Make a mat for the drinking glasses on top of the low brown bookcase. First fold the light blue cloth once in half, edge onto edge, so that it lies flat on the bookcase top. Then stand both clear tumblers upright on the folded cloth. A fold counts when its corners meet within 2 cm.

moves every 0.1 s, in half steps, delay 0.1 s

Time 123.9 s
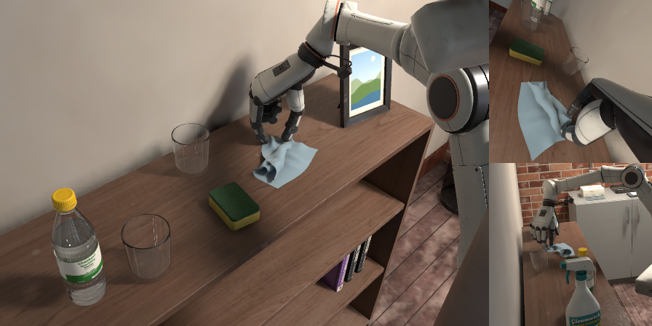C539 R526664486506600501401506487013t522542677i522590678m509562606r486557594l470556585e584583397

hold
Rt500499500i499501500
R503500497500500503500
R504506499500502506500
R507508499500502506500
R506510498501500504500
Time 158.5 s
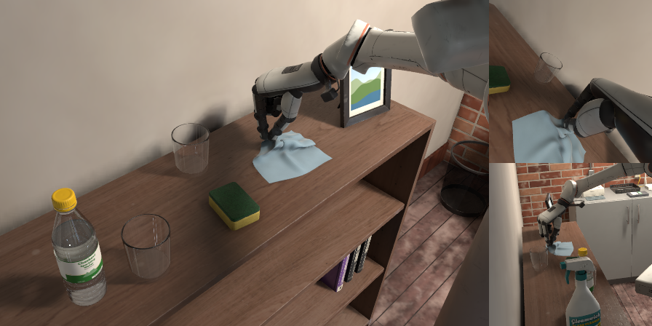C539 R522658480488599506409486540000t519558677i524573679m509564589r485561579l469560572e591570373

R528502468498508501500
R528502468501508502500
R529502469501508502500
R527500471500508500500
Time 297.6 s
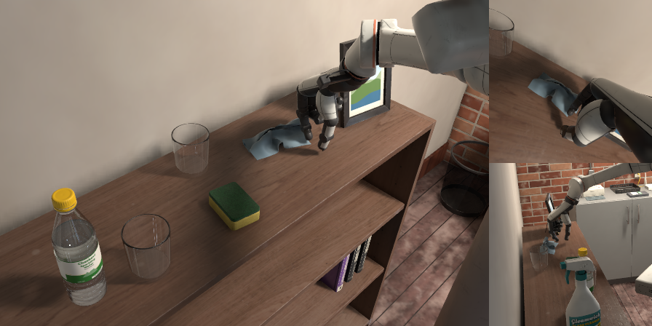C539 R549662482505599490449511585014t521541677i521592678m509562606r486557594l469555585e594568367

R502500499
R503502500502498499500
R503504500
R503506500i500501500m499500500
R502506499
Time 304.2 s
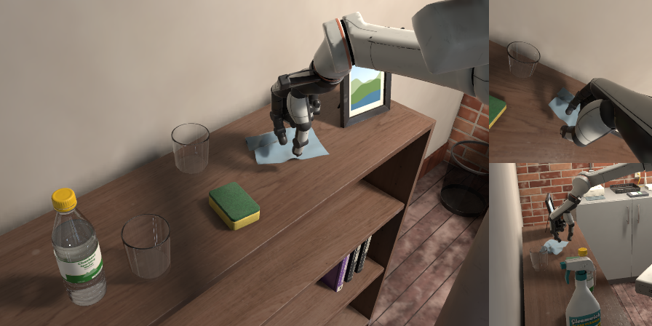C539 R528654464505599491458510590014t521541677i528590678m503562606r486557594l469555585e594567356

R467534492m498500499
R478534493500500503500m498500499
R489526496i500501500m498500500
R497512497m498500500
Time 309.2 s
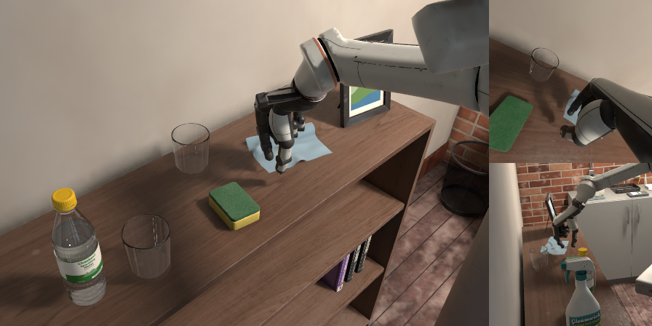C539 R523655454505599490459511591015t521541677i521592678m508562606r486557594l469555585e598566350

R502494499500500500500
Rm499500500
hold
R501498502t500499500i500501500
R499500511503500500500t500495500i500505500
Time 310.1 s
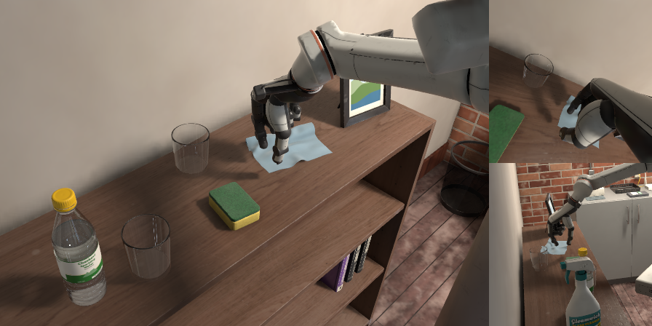C539 R520654464502600496457505590022t521536677i523596678m507562606r486557594l469555585e594567355

R483508563514498507500i501501500
R486518547m498500500
R491528529505500503500i501501500
R494530521i501501500
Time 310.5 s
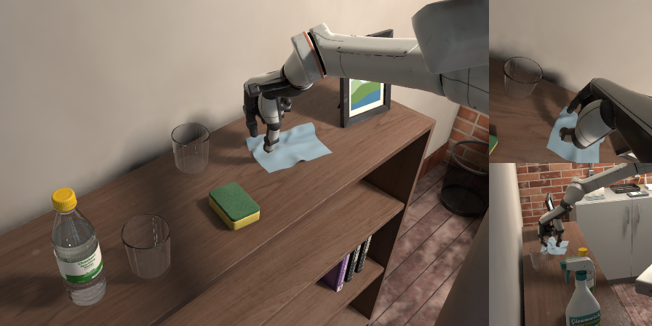C539 R517658474500600501456499590022t521536677i525596678m506562606r486557594l469555585e591567361

R496524517
R498514510i501500500
hold
Rm499499500
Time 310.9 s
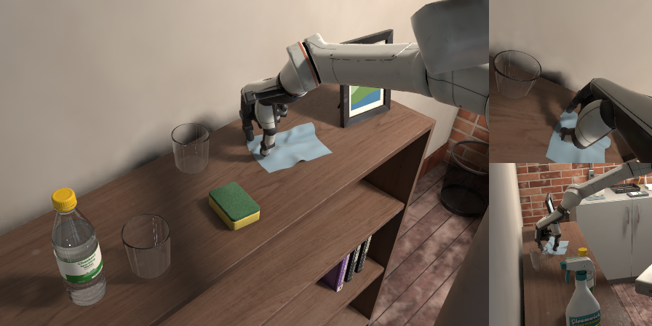C539 R516662478499600502456498590022t521536677i527597678m505562606r486557594l469555585e588568365

hold
Ri500501500
R502500499
R502502499
R502504499m499500500
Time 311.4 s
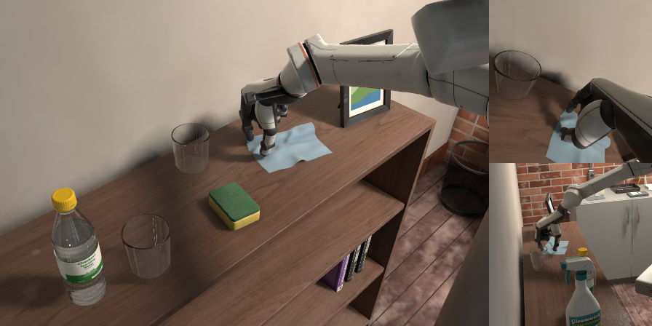C539 R516663478499600502456498590022t521536677i527597678m505561606r486557594l469555585e588568365

R500506500
R501506502i499500500m500500499
R501504502i498500500m501500500
R503504500m502500500
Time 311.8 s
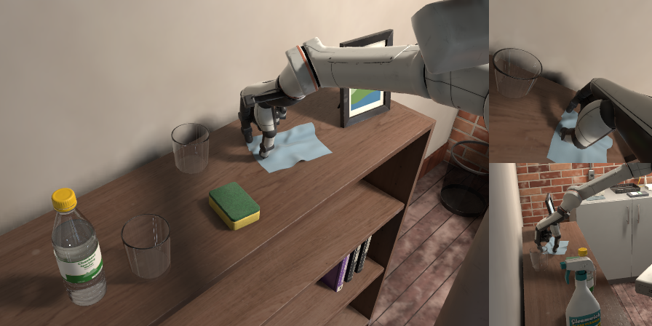C539 R515664478499600502456498590022t521536677i527597678m504561605r486557594l469555585e588569366

R502504499i498500500
R502506499i498500500
R502498499m501501500
Rt501499499i498500499
Rt501499499
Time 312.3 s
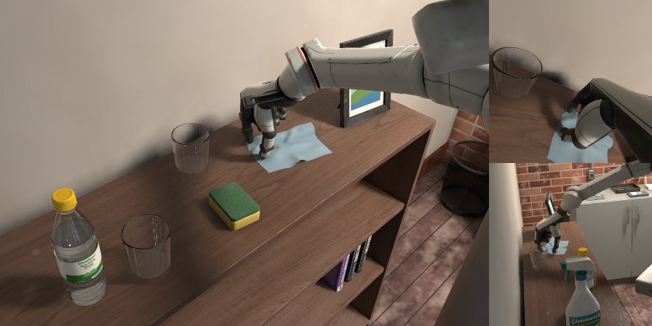C539 R515665478499600502456498590023t521536677i524598678m507562605r486557594l469555585e587569366

Ri499499500
Ri498499500m501500500
hold
Rt500504500i498497499m502500499r500500499l501500499
Rt500510498i500491498m501500496r500500496l501501497
R502502499t501515497i501487497m501500495l501501496
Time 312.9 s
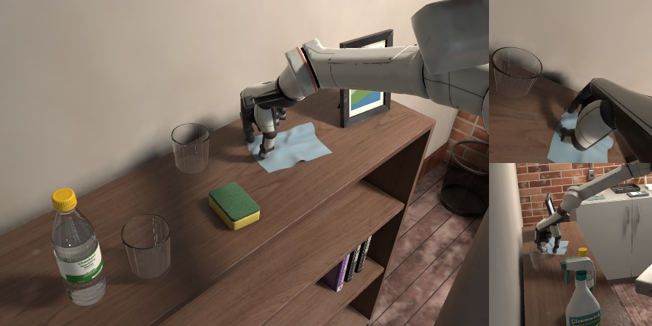C539 R515665478499600502456498590021t522537676i522597678m509562604r486557594l470555584e587569366

R502506499t501511498i501490498m500500495r500500496l501501496
R502506499t500491502i499507502m500500503r500500503l500500503
R502498499m500499505r500500503l500500503
Rt499484503i499510502
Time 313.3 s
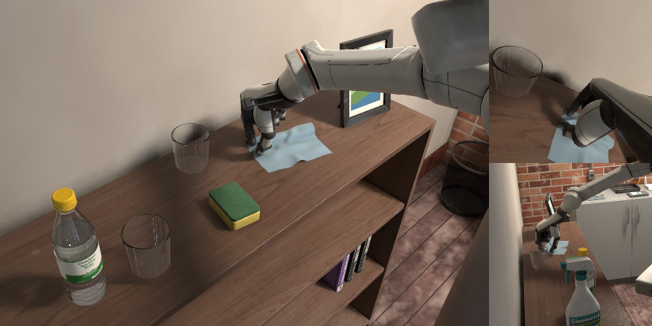C539 R515665478499600502456497590010t522545675i522591677m509561602r486557592l470556582e587569366

Rt499488502i499505501m500501502r500500501l500500501
Rt499490502
Rt499492501i499501500
Ri500499500
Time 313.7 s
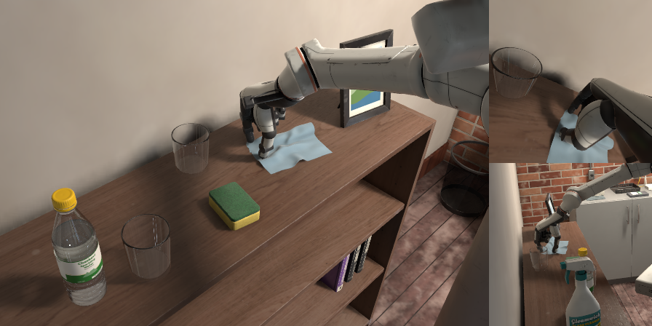C539 R515665478499600502456498590024t521535677i521598678m509562605r486557594l469556584e587569366

hold
Rt500497501i500499500
R503504497500500500500t500498501
R503506497499500498500
Rt501499500
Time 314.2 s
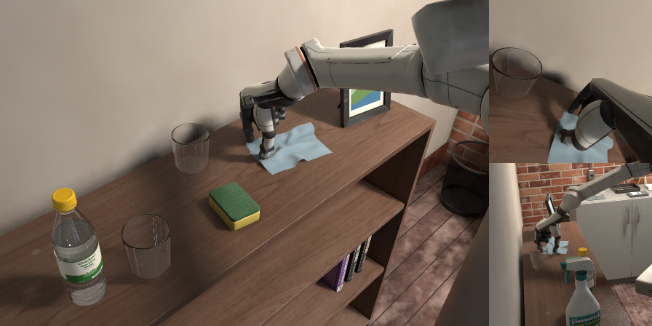C539 R515665478499600502457498590026t521533677i522598678m509562605r486557594l469556584e587569367

hold
Rt501500500
hold
Rt501501500
R504506499
Rt501501500
hold
Rt500502500
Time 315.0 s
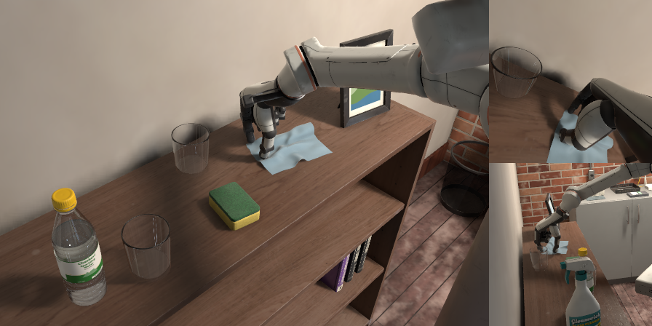C539 R515665478500600501456499590025t521534677i521598678m509562605r486557594l469556584e587569367

hold
R502506499500500500500
Rt500503500
R502506499500500500500
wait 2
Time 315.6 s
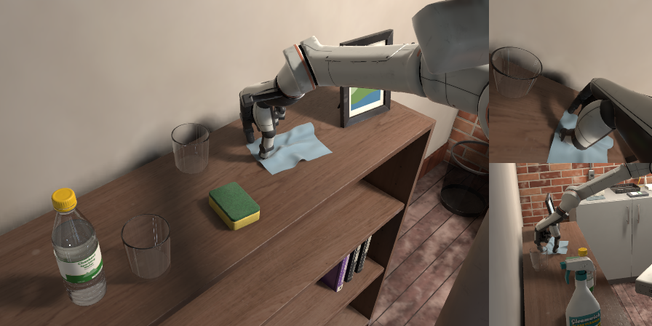C539 R515665478500600500456500590024t521535677i521598678m509562605r486557594l469556584e587569367

Rt501503499
Ri500499499
hold
R503506497
hold
R502498499
R502494499t500500501i500500501
R504488499t500499501
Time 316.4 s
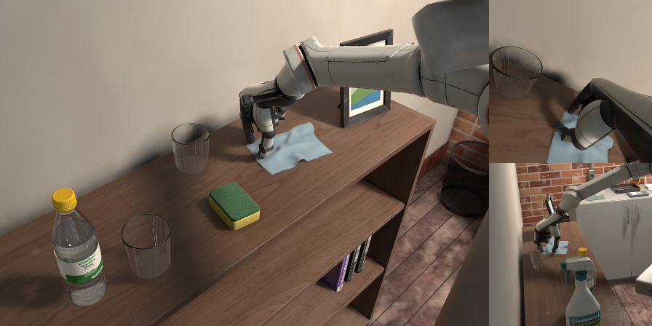C539 R515665478501600500456500590021t522538676i522597677m509562605r486557594l469556584e587569367

R510484494
R512486489500500503500t500499500
R508492491t500499500
R505496496
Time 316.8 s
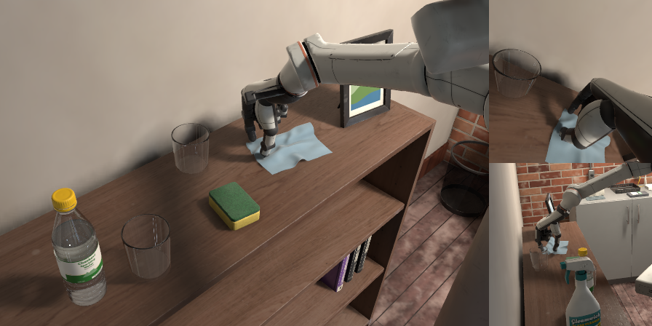C539 R516663477499600500456499590022t522536677i522597678m509562605r486557594l469556584e588568365

hold
hold
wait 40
Rt500503500i500496500
R502500499499502498500t500503499i500496499
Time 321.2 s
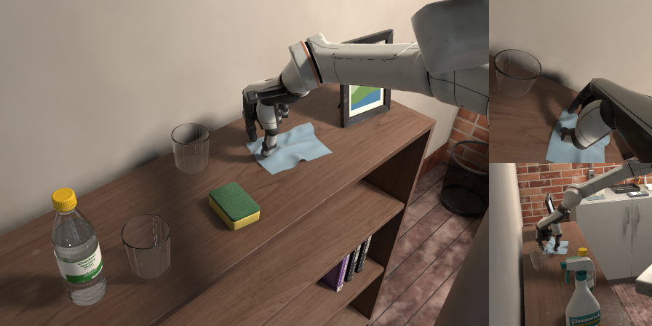C539 R516662477499600500456499590022t521536677i522597679m509562605r486557594l469556584e588568365

R502502499499504498500t500508498i500492498m500500498r500500498l501500499
R500504497t500501500i500498500m499500500r499500500l501500500
R500504497t500504499i500495499m499500499r500500499l501500499
R502504499t501508498i501491498m500500496r500500496l500500496
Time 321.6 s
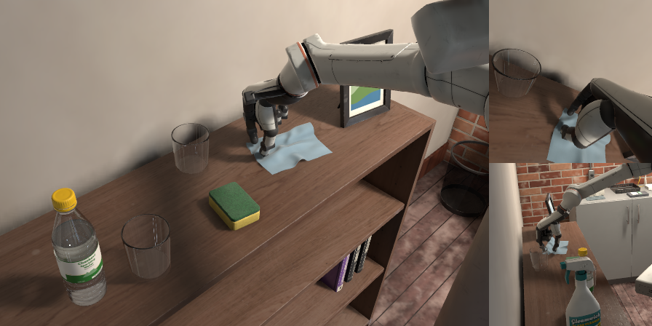C539 R516663477500600500458500591015t522541676i522592678m509562604r486557593l470556584e588569366

R502504499t500499500i499500500m500500501r500500501l500500501
R502504499t500501500i500498500m500500501r500501500l500500501
R502504499t499494502i499507502m500500503r500500503
R502504499m500500502l501500501
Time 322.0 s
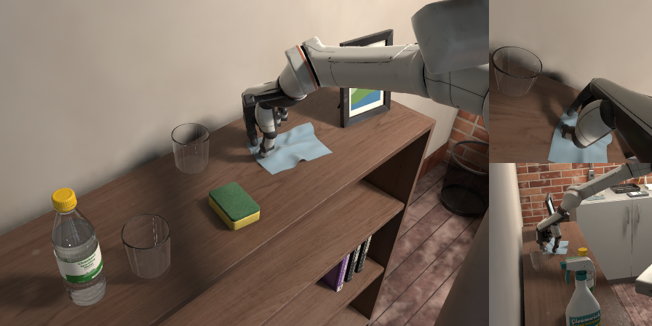C539 R516665477500600500458500591011t522543675i522588677m509562604r486557593l469556584e588569366

R503506497
R502498499i499504501
Ri499505501
hold
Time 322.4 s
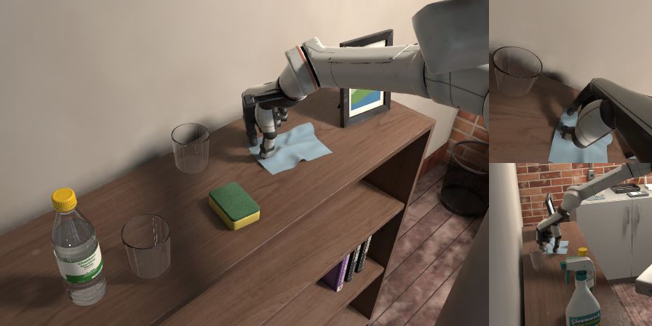C539 R516665477500600500458500591015t521540677i522592678m509562606r486557594l470556584e588569366

Ri499503500
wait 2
R503500497
R503502497
R503504497
hold
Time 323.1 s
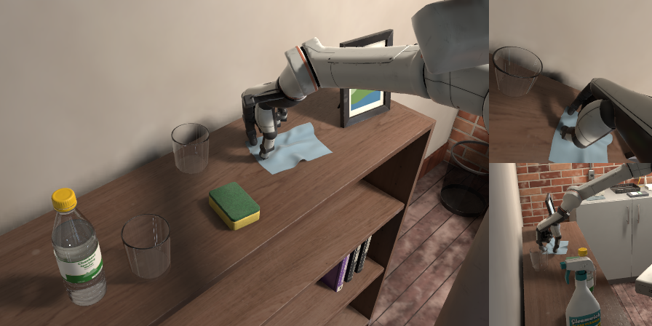C539 R516665477500600500458500591016t521540677i521593678m509562606r486557594l470556584e588569366

hold
R503506497
Ri499501501
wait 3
R502498499500500500500
R502500499
R504502499499500498500t500498500i500503499
R504502499496504498500
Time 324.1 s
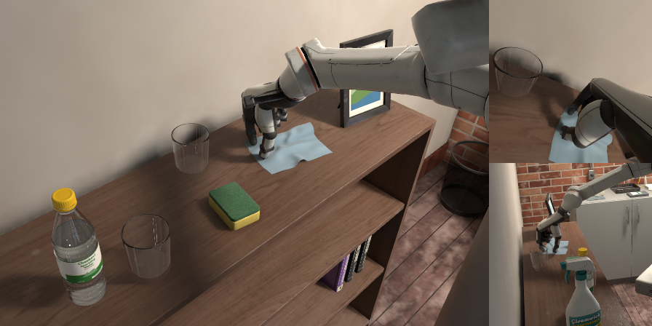C539 R516665477500600501458499591016t521540677i521593679m509562606r486557594l470556584e588569366

R503502500497506500500
R502500499500504500500t500498500i499504500
Rt500496500i499507501
R503500500i499507501
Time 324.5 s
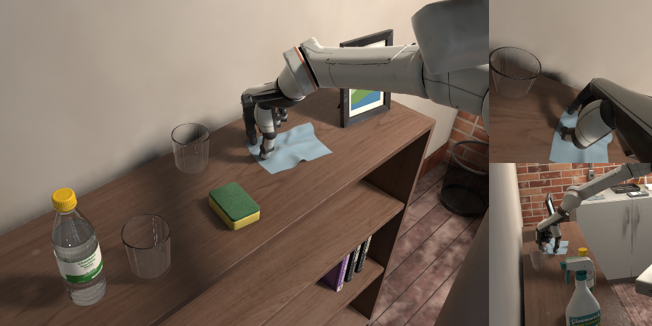C539 R516665477500600500461500592019t521538677i521595677m509562606r486557594l470556584e587569366

Ri500506501
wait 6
R502500499500500500500
R502502499
R502504499i499502500
